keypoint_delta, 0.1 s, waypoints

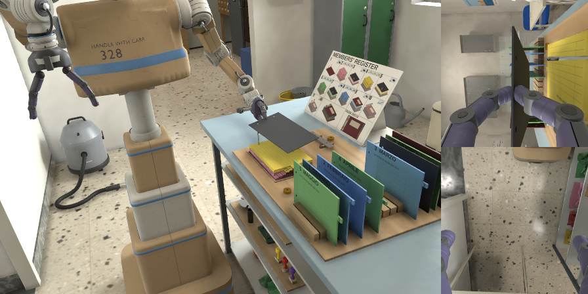R -421 286 848, 0 100 0, 94 0 34, 126, tips 0 -74 146, 0 74 147. L 113 547 1260, 12 0 -99, -1 100 0, 0, tips 0 6 145, 0 -6 146. Base. Camera 679, -5 46 89, 99 10 0

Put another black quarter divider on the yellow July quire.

R500500500 L529506496452497500452498500t500474483i500540468 B499500500
